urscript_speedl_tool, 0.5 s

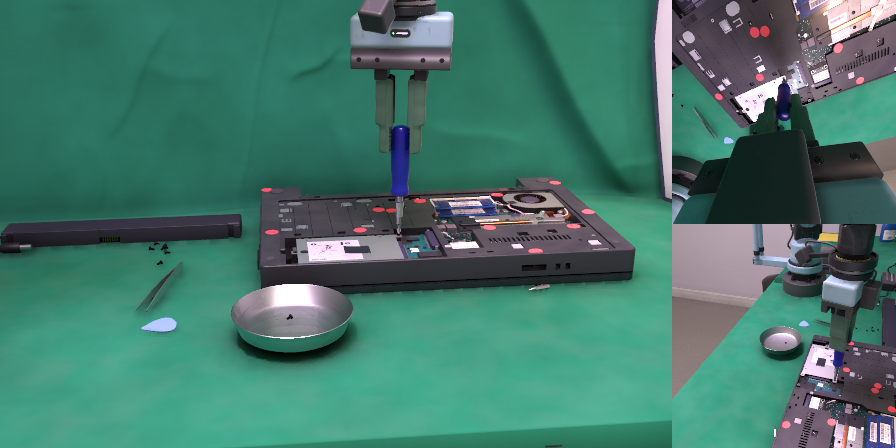R 62 202 799, -1 100 0, 99 1 -16, 19. Camera 337, -1 34 94, 100 2 0

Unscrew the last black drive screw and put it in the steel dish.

speedl(in_tool([-0.001, -0.001, 0.000, 0.00, 0.00, -2.17]), a=5)
rq_move(229)
